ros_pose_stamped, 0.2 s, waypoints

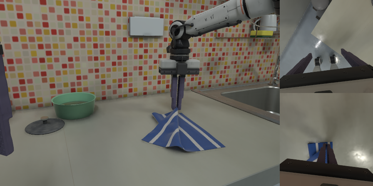R 354 -678 36, 0 0 -100, -91 -42 0, 7. L 471 -74 148, 0 0 -100, 0 -100 0, 128. Camera 239 0 277, 34 -90 -28, -94 -35 1
right_pose: {position: {x: 0.3538, y: -0.6785, z: 0.0360}, orientation: {x: -0.844, y: 0.537, z: 0.001, w: 0.000}}
right_gripper: {position: 0.0073}
left_pose: {position: {x: 0.4710, y: -0.0737, z: 0.1484}, orientation: {x: 1.000, y: 0.000, z: 0.000, w: 0.000}}
left_gripper: {position: 0.1280}

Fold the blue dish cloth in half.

right_pose: {position: {x: 0.3481, y: -0.6829, z: 0.0228}, orientation: {x: -0.847, y: 0.532, z: 0.001, w: -0.003}}
right_gripper: {position: 0.0064}
left_pose: {position: {x: 0.4710, y: -0.0738, z: 0.1484}, orientation: {x: 1.000, y: 0.000, z: 0.000, w: 0.000}}
